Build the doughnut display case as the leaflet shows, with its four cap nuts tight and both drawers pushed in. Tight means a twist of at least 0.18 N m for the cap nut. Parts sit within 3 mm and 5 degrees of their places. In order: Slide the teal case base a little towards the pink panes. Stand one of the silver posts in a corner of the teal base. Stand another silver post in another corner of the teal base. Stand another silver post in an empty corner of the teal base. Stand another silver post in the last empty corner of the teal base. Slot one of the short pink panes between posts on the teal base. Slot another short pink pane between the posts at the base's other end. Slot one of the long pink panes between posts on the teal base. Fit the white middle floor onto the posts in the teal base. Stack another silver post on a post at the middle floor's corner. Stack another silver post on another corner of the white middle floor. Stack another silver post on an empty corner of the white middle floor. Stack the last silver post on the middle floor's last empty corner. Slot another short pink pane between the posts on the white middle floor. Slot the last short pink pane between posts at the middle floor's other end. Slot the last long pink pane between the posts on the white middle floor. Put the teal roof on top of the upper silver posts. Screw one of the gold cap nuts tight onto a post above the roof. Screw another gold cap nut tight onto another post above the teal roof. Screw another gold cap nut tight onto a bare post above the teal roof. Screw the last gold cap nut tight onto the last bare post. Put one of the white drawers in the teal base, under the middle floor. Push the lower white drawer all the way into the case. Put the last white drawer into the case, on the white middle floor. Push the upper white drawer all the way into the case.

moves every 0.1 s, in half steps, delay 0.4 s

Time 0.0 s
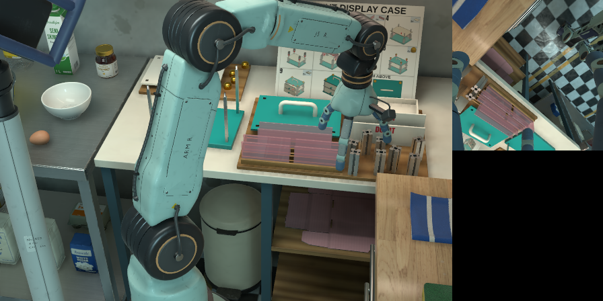C538 R557708520500600500401500487142t500418647i571541647m429541647e485621479

hold
B505499497
B517497489
B532494478
B545492469
B553490463
B555489462
B550490465
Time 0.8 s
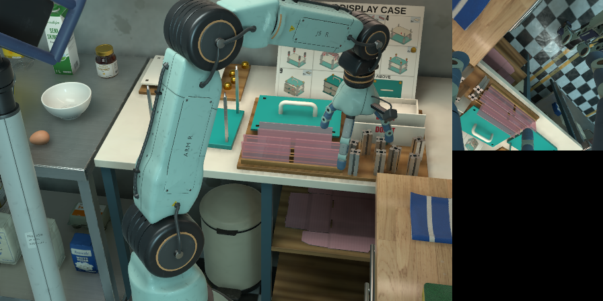C538 R559708523500600501400500490142t500418647i571541647m429541647e486621485

B540492472
B527495480
B511498492
hold
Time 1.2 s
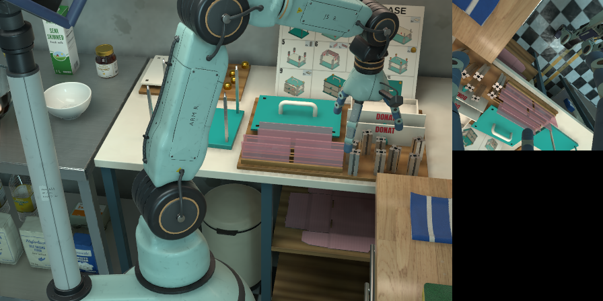C538 R568708537500600500400500501142t500418647i571541647m429541647e490621505

B499500500
B501500499
B503500498
B505499497
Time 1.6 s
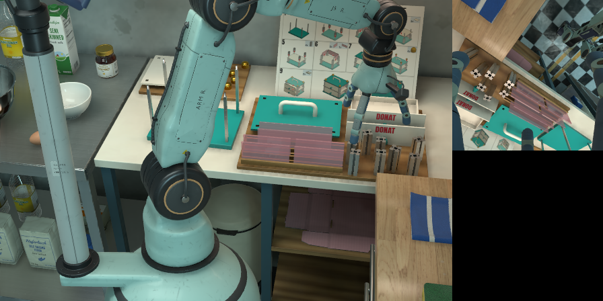C538 R571708540500600500400500504142t500418647i571541647m429541647e492621512

B506499496
B506499496
B507499496
B508499495
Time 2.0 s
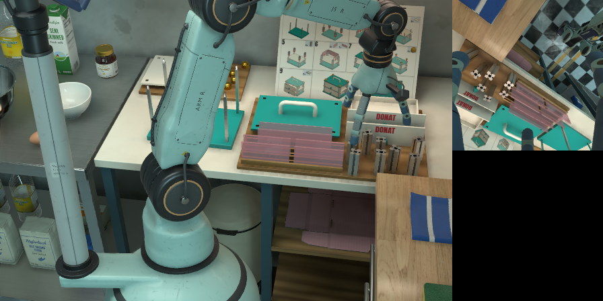C538 R571708540500600500400500505142t500418647i571541647m429541647e492621513

B508499494
B508499494
B509498494
B510498494
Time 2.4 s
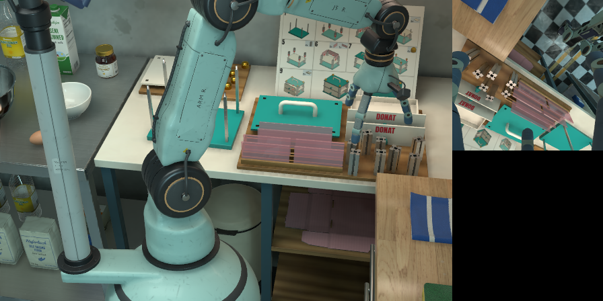C538 R572708541500600500400500506142t500418647i571541647m429541647e493621515

B510498493
B510498493
B510498492
B510499492
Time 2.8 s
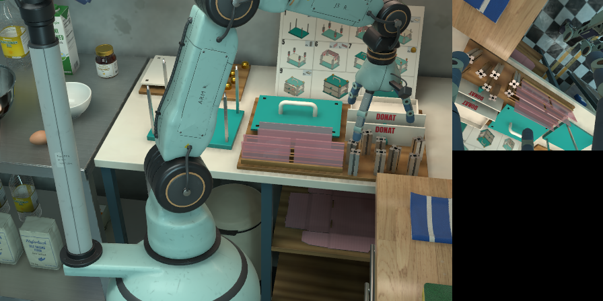C538 R574708543500600500400500508142t500418647i571541647m429541647e494621518

B511499493
B511498493
B511498493
B510498493
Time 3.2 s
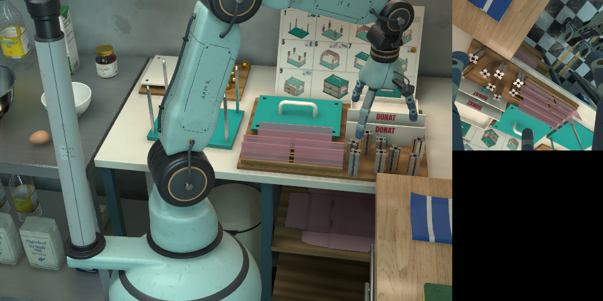C538 R576708545500600500401500510142t500418647i571541647m429541647e496621522

B510498493
B510498493
B510499493
B509499494
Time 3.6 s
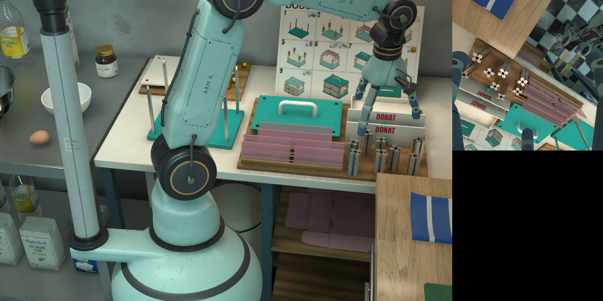C538 R578708547500600500401500513142t500418647i571541647m429541647e497621526

B508499494
B508499494
B507499495
B506498496
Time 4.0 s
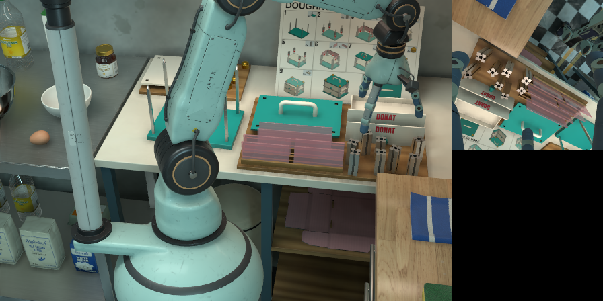C538 R580708549500600500401500515142t500418647i571541647m429541647e499621530

B506499496
B505499497
B504499497
B503500498
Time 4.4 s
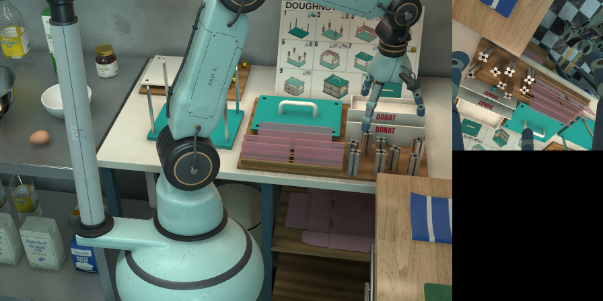C538 R581708551500600500401500516142t500418647i571541647m429541647e500621532

hold
hold
hold
hold
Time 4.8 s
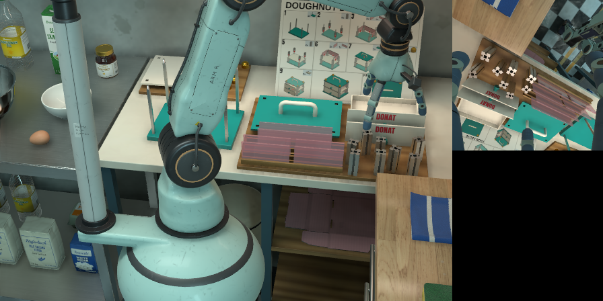C538 R582708551500600500401500517142t500418647i571541647m429541647e501621534

hold
hold
hold
hold
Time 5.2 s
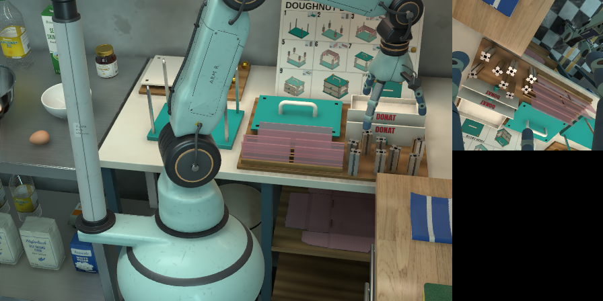C538 R582708551500600500401500517142t500418647i571541647m429541647e501621534

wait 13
R497502510504504502500
R493506522508510503500
R488508535514516505500
R487510545518522505500
R485512549520524505500
R483514551520522507500
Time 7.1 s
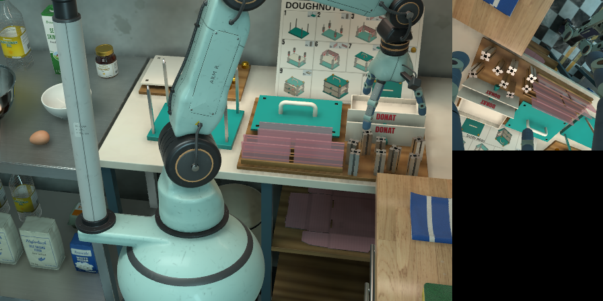C538 R582709553499600502402499519142t500418647i571541647m429541647e501621534

R483512551520522507500
R485512551520524507500
R485514549520524507500
R483514549520522507500
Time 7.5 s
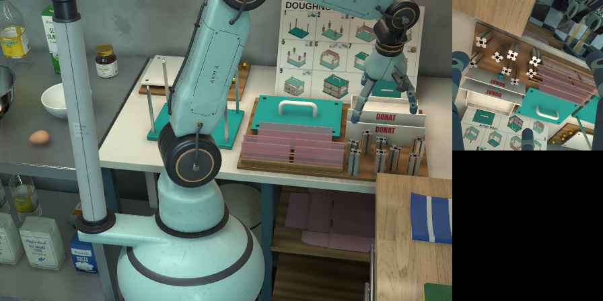C538 R579711563497599515406492534142t500418647i571541647m429541647e500621534

R483514549522522507500
R483512549522522505500
R485510549520524505500
R483512549520524507500
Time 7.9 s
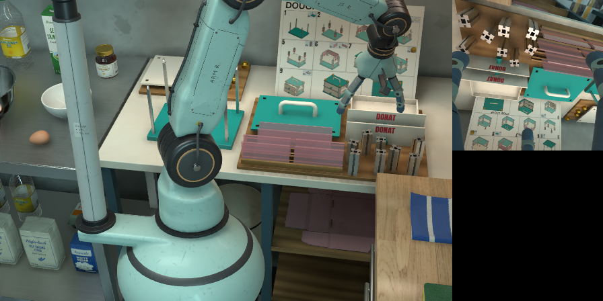C538 R575714574496595530414481548142t500418647i571541647m429541647e500621535

R483514549520522507500
R483514549520522507500
R483512551520522507500
R483512549520524505500
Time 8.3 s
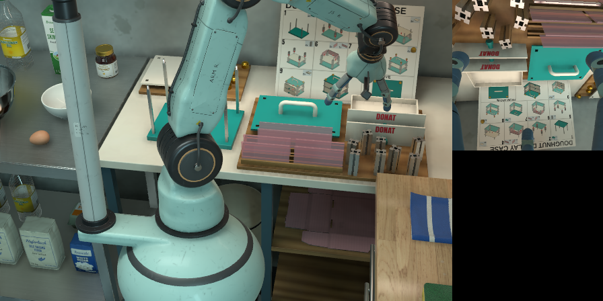C538 R572716586499589545424470558142t500418647i571541647m429541647e498621536

R483514549522524505500
R483514549520522507500
R485512545518520507500
R487510539516518505500
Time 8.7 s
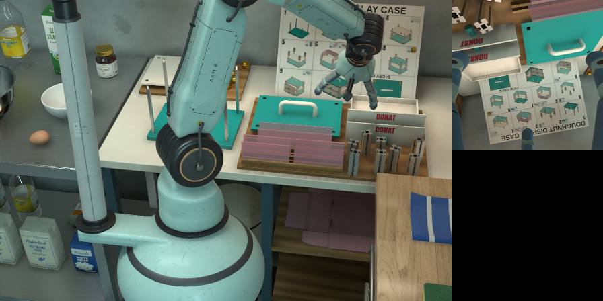C538 R568719597503582557436457564142t500418647i571541647m429541647e497621537

R490508529512514503500
R493506518508508501500
R497504510504504500500
R498502504502502500500
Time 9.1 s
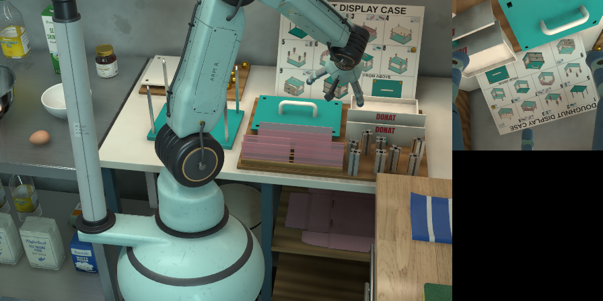C538 R565722607510573567449445567142t500418647i571541647m429541647e497621539

hold
hold
hold
hold
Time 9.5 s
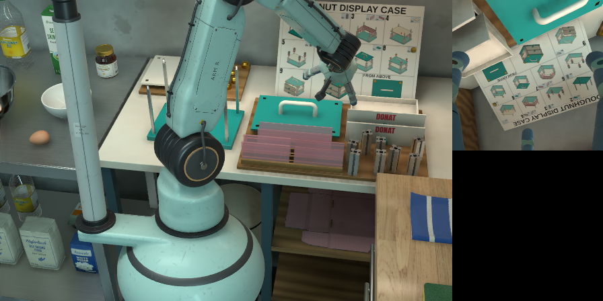C538 R564723611513570570454441567142t500418647i571541647m429541647e497621540

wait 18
R498498500
R484496501494504504500
R464492504488508507500
R440488508483512511500
R425484511479514513500
R421484511477514516500
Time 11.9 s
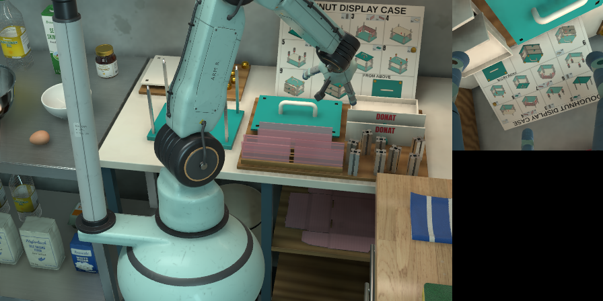C538 R563723611513570570455441567142t500418647i571541647m429541647e495621540

R421484511475516516500
R421484511475516516500
R421486511475516516500
R420488509475518516500
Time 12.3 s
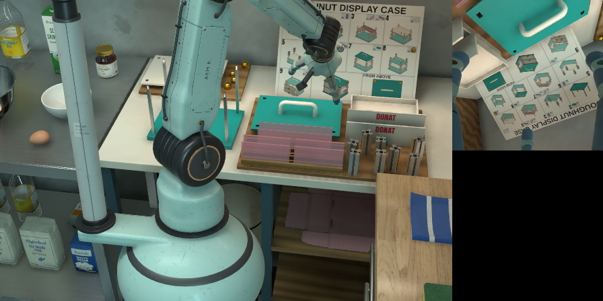C538 R550720613513580559466448578142t500418647i571541647m429541647e484617536

R419490511475518516500
R417494512477516514500
R415498514479514511500
R413502516481512509500
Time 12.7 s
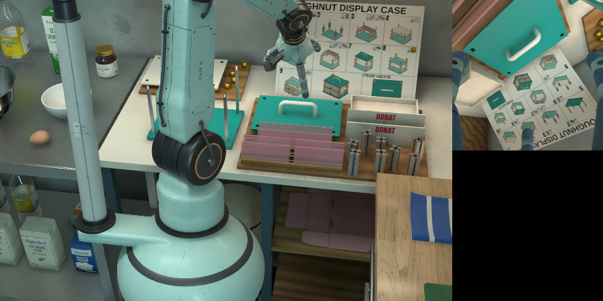C538 R533717615510590542481460590142t500418647i571541647m429541647e477616532

R413506516482512507500
R411508516482512507500
R411508516484512505500
R411510516484512505500
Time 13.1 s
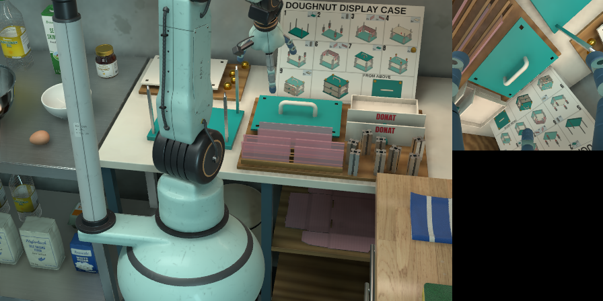C538 R514716617506596526495475597142t500418647i571541647m429541647e476616532

R409512516482512507500
R411512516482512507500
R413512516482512507500
R421510515486510507500
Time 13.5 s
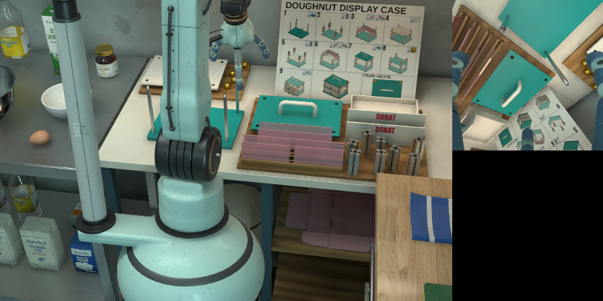C538 R495718620505599513504487599142t500418647i571541647m429541647e475617537

R431508515488510507500
R449504509490508505500
R464504506492504505500
R482502503496502502500
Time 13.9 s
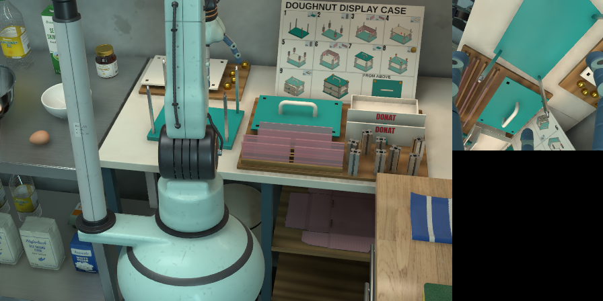C538 R476720623502600500514500599142t500418647i571541647m429541647e474620546

hold
R500500500
hold
R500502500
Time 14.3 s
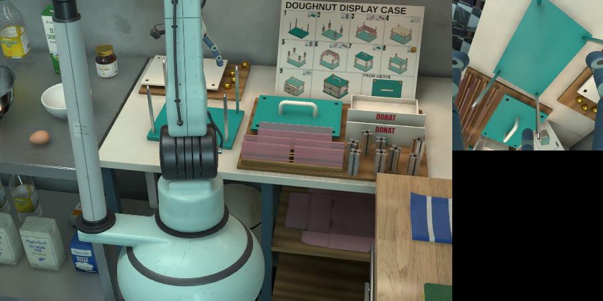C538 R465721625499600493518507598142t500418647i571541647m429541647e472621551

R500512502
R502528506
R503546510
R503560512
R503564512
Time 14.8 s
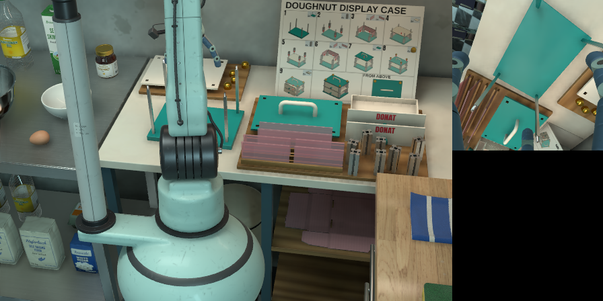C538 R465722625499600493519507598142t500418647i571541647m429541647e472622551

R505564512
R505562514
R505560520
R506554528498500502500
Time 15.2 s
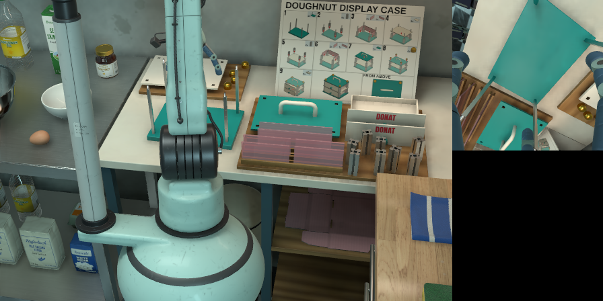C538 R466732627499600493519507598142t500418647i571541647m429541647e472625558

R506552536496500502500
R509548542494500500500
R511544547494500500500
R511540549494500502500
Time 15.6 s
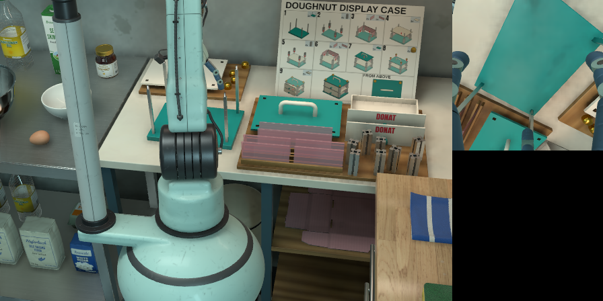C538 R467746630499600492518508598142t500418647i571541647m429541647e472631568

R511542545494500502500
R508544530496500502500
R503544516
R500534506
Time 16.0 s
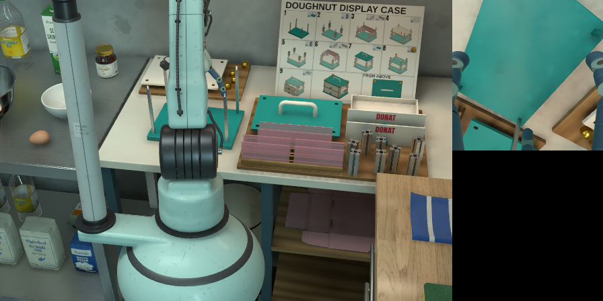C538 R469756640498599487518513597142t500418647i571541647m429541647e473641581

R500524502
R500514498
hold
hold
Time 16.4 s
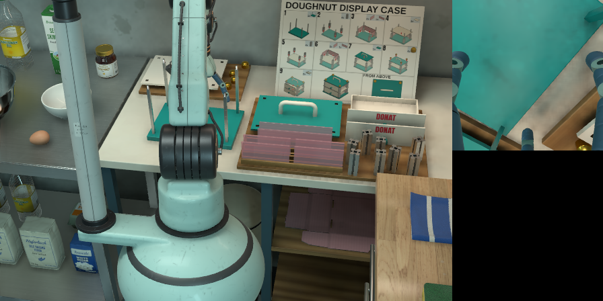C538 R470765645496599484518516597142t500418647i571541647m429541647e473649588

hold
hold
R500502500
R500504500
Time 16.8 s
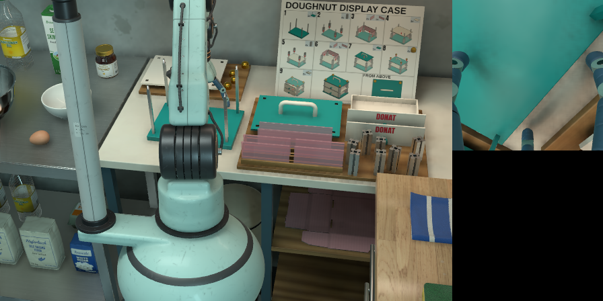C538 R470767645496599485518516597142t500418647i571541647m429541647e473649588

R500506500
R500506500
R500504500
R500504500
R500506500
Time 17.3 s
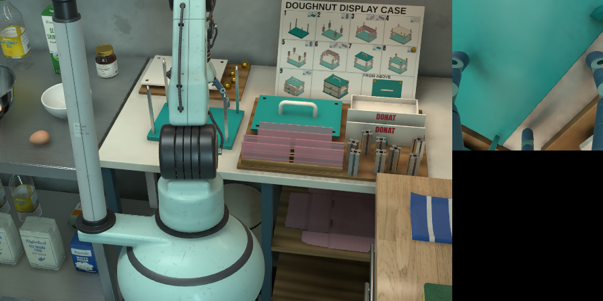C538 R470768645496599485518516597142t500418647i571541647m429541647e473650589

R500506500
R500504500
R500504500
R500506500
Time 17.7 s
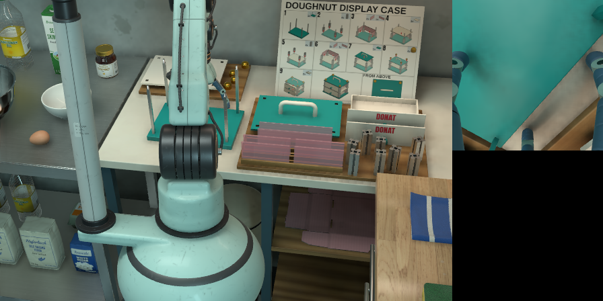C538 R470769645496599485518516597142t500418647i571541647m429541647e473650589

hold
R500500500
hold
hold
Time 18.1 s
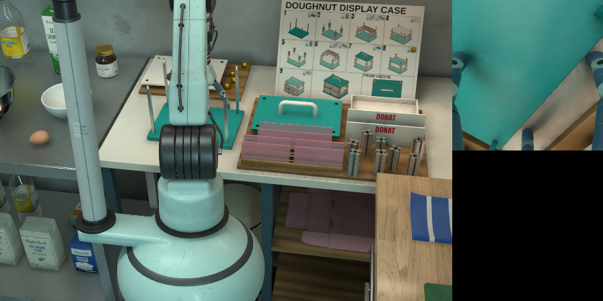C538 R470770645496599485518516597142t500418647i571541647m429541647e473651590

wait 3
R500498500
R500496500
R500496500
hold
hold
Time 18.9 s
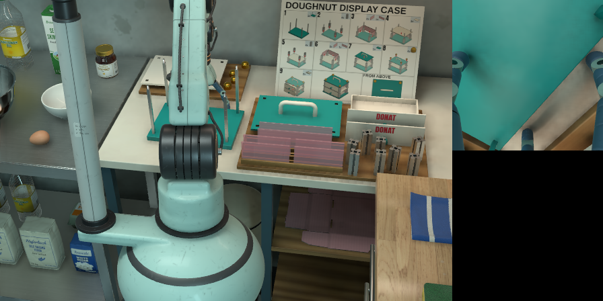C538 R470770645496599485518516597142t500418647i571541647m429541647e473651589

hold
R500500498
R500500494
R499500490
R497500488
R497500490
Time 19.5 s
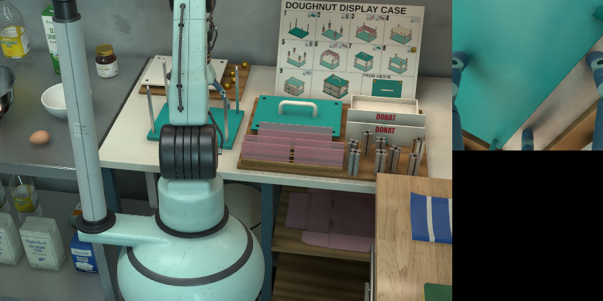C538 R470769645496599485518516597142t500418647i571541647m429541647e473650589

R497500490
R497500488
R497500486i500496501
R497500486
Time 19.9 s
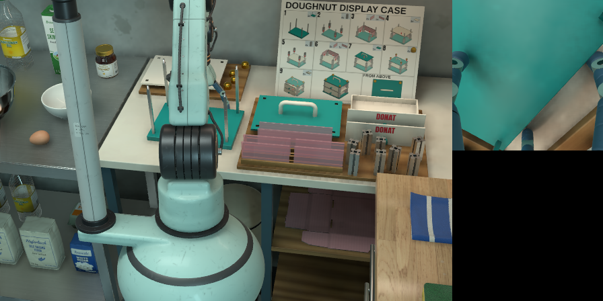C538 R470769643496599485518515597142t500418647i571543646m429541647e473649588

R497500484i499493502
R499500484i499492502m500497501
R499500482i498491502m500496501
R497500482i498490503m500494501
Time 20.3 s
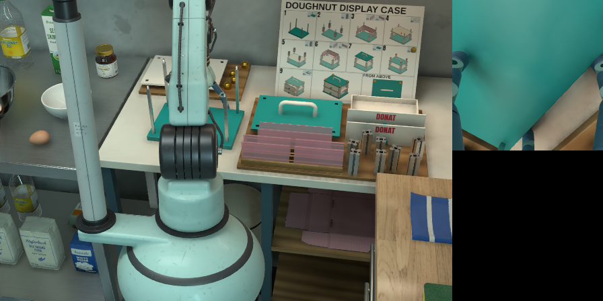C538 R469769642496599485519515597142t500418647i571547645m429543646e473648587

R497500482498498500500i497489503
R499500482i497488503m500493501
R497500482i497488503m500492501
R497500484i498489503
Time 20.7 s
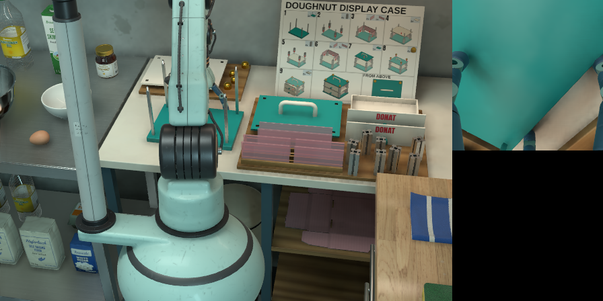C538 R469769640496599485519515597142t500418647i572547645m429545646e473647586

R497500484i498490503
R497500484
R497500484m499496501
R499500486
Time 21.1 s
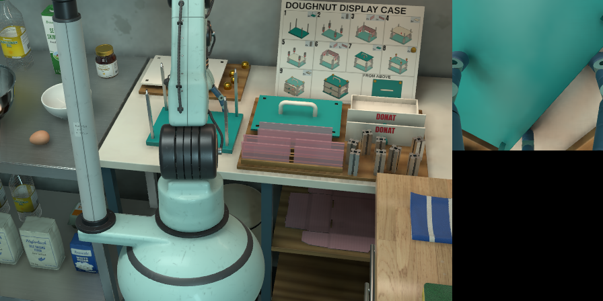C538 R469769637496599485518515597142t500418647i571541646m429541646e473645585

Rm499496501
R499500492i497493502
hold
Rm500497501
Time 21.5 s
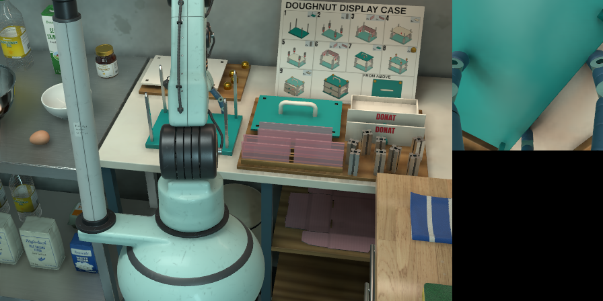C538 R468769635496599485518515597142t500418647i572540647m429540647e472644584

R499502492i497494501
R499502488m500497500
R497500486
R497500484
R499500488i497493502m500495501
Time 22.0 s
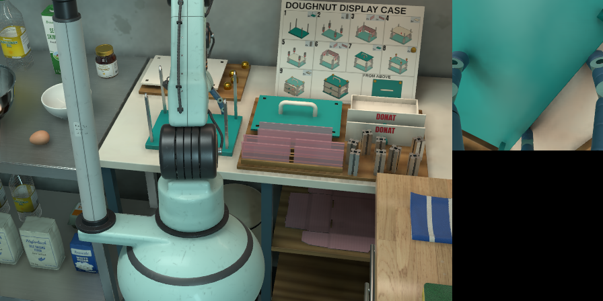C538 R468769635496599485518515597142t500418647i571540647m429541647e472644584

R500498496
R502498502
R502498504i497494502m500495501
hold
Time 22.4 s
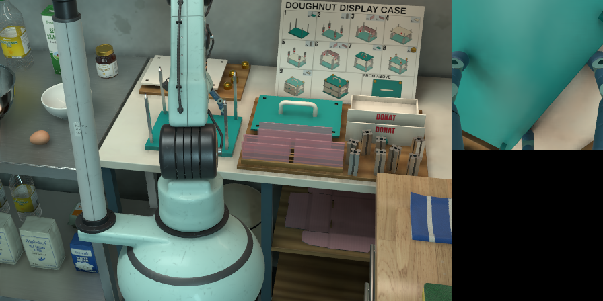C538 R468769633496599485518515597142t500418647i571541646m429542646e472643583

Ri497497502m500498500
hold
Ri498498501m500499500
R500498502i498499501
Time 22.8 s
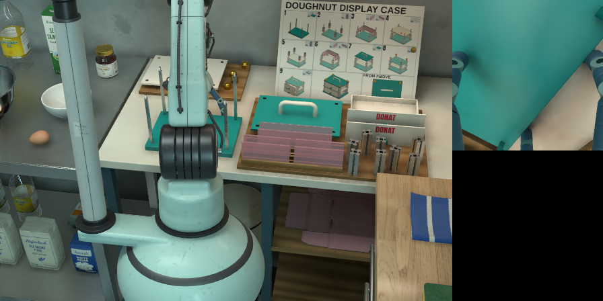C538 R468769634496599485518516597142t500418647i571538647m429539647e472644584

R501498508m500500499
R501486508i498500501m500501500
R500470504t500501500i500502499m501502500
R500450494504500500500t500505500i498501499m505499500
R497432478508500497500t500506500i497500499m506498500
R494424462512500497500t500512500i491496499m510495500
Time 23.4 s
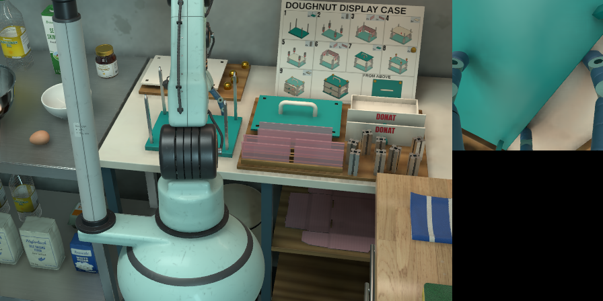C538 R468769635496599484518516597142t500418647i569537648m429538647e472644584

R493422454514500497500t500511500i491495499m510495500
R495426456514500497500t500508499i492495499m509495499
R499426460512500497500t500505500i491495500m509495500
R506424468508500497500t500505500i490494500m510494500
